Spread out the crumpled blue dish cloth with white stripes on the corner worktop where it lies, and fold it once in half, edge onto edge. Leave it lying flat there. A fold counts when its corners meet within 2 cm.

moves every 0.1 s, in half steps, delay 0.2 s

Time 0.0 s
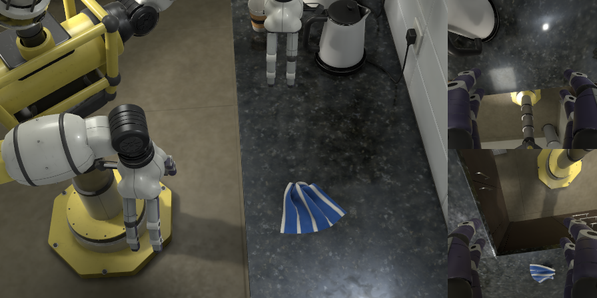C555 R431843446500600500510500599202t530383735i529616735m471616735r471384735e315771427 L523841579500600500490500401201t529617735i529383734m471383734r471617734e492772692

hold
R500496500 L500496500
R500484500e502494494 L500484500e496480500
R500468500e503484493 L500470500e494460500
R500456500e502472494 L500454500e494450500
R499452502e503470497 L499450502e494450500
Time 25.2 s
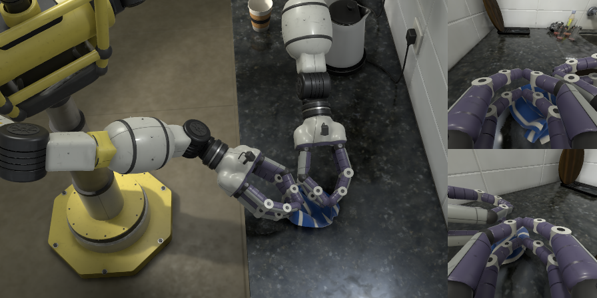C555 R523871460581541458454500411000t530493735i529512736m471512736r471488736e363781448 L549872463507542410400500492000t529511734i529488734m471489734r471511734e527783644

L506496511496504500500t500524501i500475501m500476501r500523501
L505502513496504500500t500520501m500479501r500520501
L504500510494506500500t500510500
L501502507494506500500t500502500m500496500
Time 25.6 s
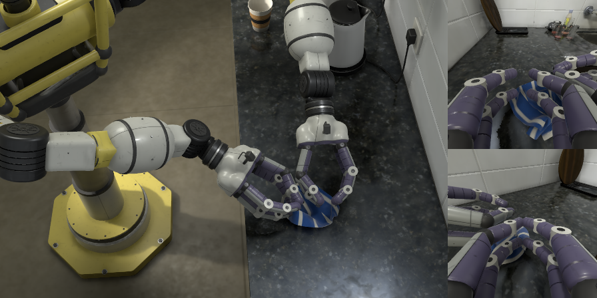C555 R523871460581541458454500411000t530493735i529512736m471512736r471488736e363781448 L550872465504542409400500495036t529532735i529470735m471471735r471529735e528798651

L502502510493504501500
L503500508493504501500t500499500i500501500
L503500508496504500500
L504502506497504501500t500499500
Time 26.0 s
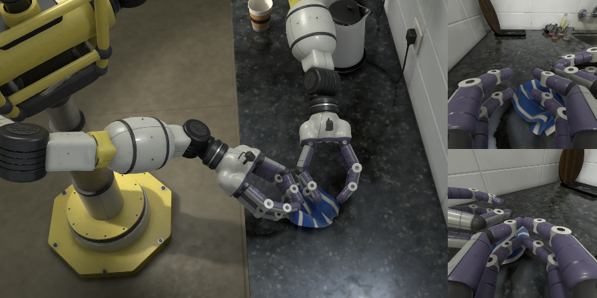C555 R523871460581541458454500411000t530493735i529512736m471512736r471488736e363781448 L551872468501539408400500499047t529537735i529463735m471464735r471536735e527810656

L501500503m500501500r500499500
Lt500499500
L498500499498500499500
hold
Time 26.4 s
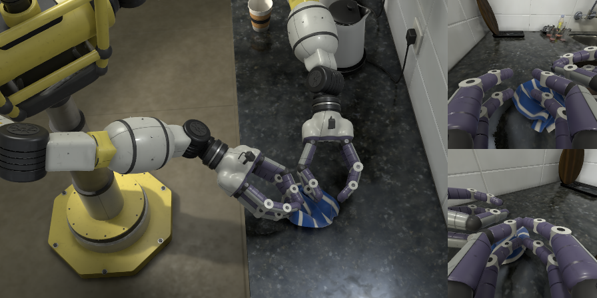C555 R523871460581541458454500411000t530493735i529512736m471512736r471488736e362781448 L552872469499538407400499501045t529536735i529464735m471465735r471535735e526815658

hold
hold
hold
hold
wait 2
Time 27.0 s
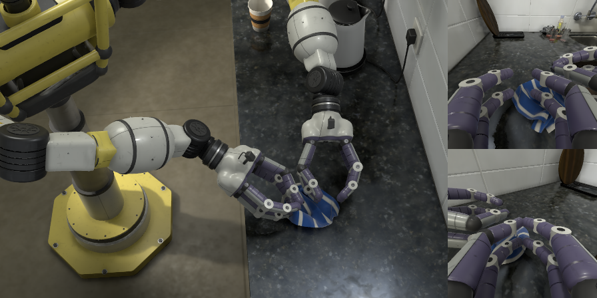C555 R523871460581541458454500411000t530493735i529512736m471512736r471488736e363781448 L552872468499537407400500501045t529535735i529464735m471465735r471535735e526816659

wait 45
L498518490503494499500t500497500i500504500m500503500r500497500
L496534483504490500500t500497499i500505499m500504499r500495499e508474471
L495534485504492500500t500492497i500513496m500512496r500488496e506486474
L500532496t500497499i500505499m500504499r500496499e504492486
L502528501t500494499i500508498m500508498r500492498e502504490
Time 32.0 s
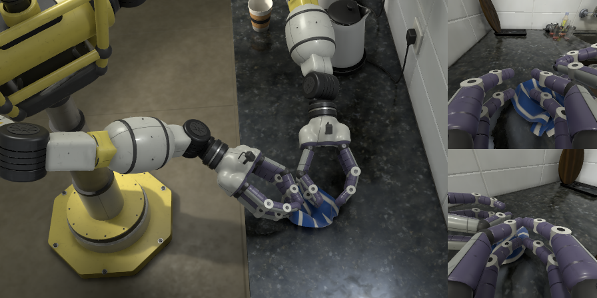C555 R523871460581541458454500411000t530493735i529512736m471512736r471488736e363781449 L551877466503539408400500497038t529532734i529468735m471468734r471531734e527813656

L501524498t500502501i500499501m500498501r500501501
L500516500t500503502i500495502m500495502r500505502
Lr500508503
Lt500501501i500496501m500494502r500508502
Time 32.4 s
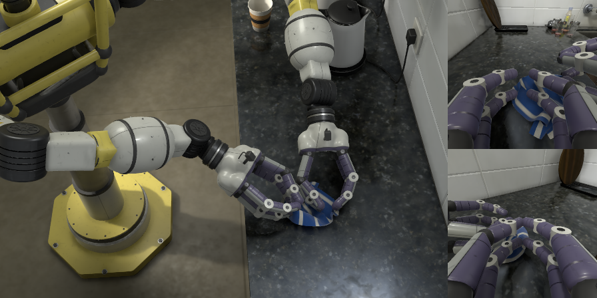C555 R523871460581541458454500411000t530493735i529512736m471512736r471488736e363781448 L551882466504540408400500496028t529529733i529475733m471475732r471524733e527814654

hold
Lm500496502r500505502
R500500500 Lr500504501
Lt500496500i500504500m500501501r500499501
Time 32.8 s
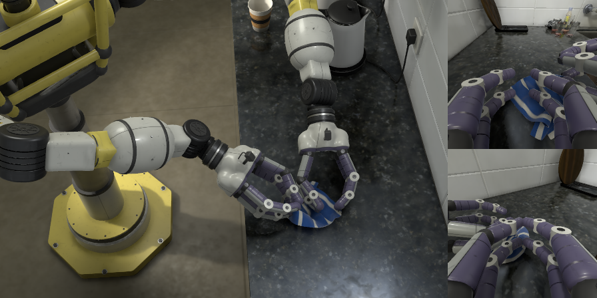C555 R523871460581541458454500411000t530493735i529512736m471512736r471488736e363781448 L551882466504540408400500496035t529531735i529470735m471470734r471531734e527814654

L496508500t500494500i500505500m500506500r500495500
L494508500t500494500i500505500m500507500r500494500
L492508499t500494500i500505500m500507499r500494500
L491508501t500494500i500505500m500507500r500494500
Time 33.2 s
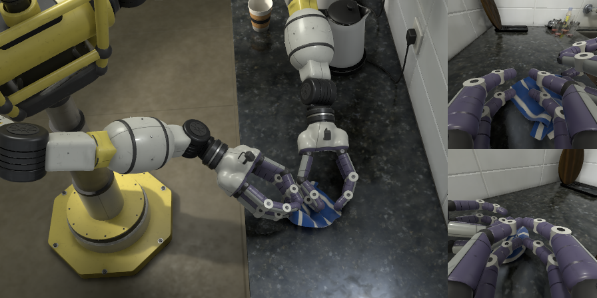C555 R523871460581541458454500411000t530493735i529512736m471512736r471488736e363781448 L551882466504540408400500496027t529526735i529473735m471471735r471529735e527814654

L491508501t500494500i500505500m500506500r500494500
L491508501t500494500i500505500m500506500r500494500
L492508499t500494500i500505500m500507500r500494500
L491508501t500494500i500505500m500507500r500494500
